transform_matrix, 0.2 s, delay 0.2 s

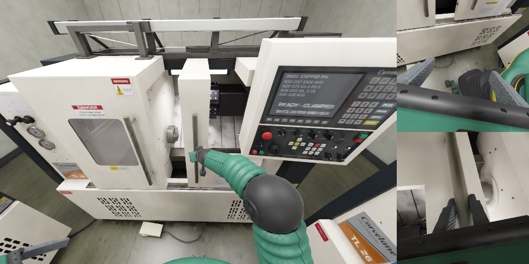R 661 15 1336, 71 25 -66, -32 95 1, 27. L 189 375 1396, 47 -43 -77, -52 -84 14, 110. Base. Head 1 39. Camera 125 -21 1930, 78 3 -63, 3 -100 -1
right matrix: -0.633 -0.319 0.705 0.661 -0.204 0.948 0.246 0.015 -0.747 0.012 -0.665 1.336; gripper: 0.027
left matrix: 0.712 -0.524 0.468 0.189 -0.339 -0.839 -0.425 0.375 0.616 0.144 -0.775 1.396; gripper: 0.110
base: 0.000 0.000 0.000
head: 0.026 0.674

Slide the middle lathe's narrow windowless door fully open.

right matrix: -0.626 -0.344 0.699 0.659 -0.231 0.939 0.256 0.097 -0.745 -0.001 -0.667 1.333; gripper: 0.001
left matrix: 0.712 -0.524 0.467 0.190 -0.335 -0.838 -0.429 0.382 0.617 0.149 -0.773 1.394
base: 0.000 0.001 0.000
